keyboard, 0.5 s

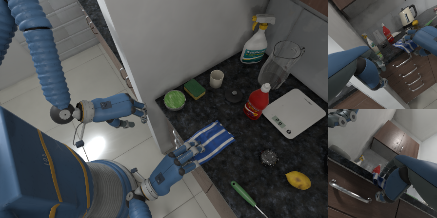R 43 878 259, 80 37 48, 32 -93 19, 73, tips 27 25 198, 42 125 200, 11 124 200, -18 65 106. L -210 829 402, 28 95 12, -88 31 -37, 34, tips 26 -45 198, 42 -105 200, 11 -104 199, -19 -64 106. Camera 865, -9 87 48, 99 10 0

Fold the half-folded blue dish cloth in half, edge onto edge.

R> a10 r12 s6
